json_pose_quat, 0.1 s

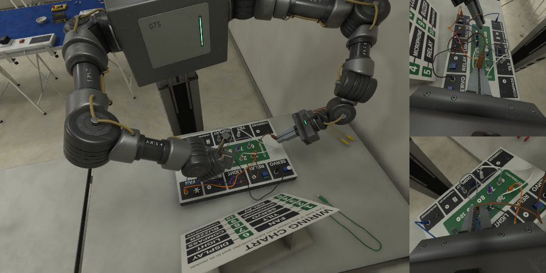R 401 38 138, -52 44 -73, 65 76 0, 11. L 450 246 169, -23 -73 -65, -95 30 -1, 2. Base. Camera 774 -129 831, -55 15 -82, 36 93 -6
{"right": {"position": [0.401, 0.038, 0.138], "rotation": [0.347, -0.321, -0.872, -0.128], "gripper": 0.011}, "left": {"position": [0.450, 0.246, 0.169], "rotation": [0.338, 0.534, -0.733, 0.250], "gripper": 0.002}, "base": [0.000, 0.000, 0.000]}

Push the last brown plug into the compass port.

{"right": {"gripper": 0.000}, "left": {"position": [0.450, 0.246, 0.168], "rotation": [0.338, 0.535, -0.733, 0.250], "gripper": 0.000}}
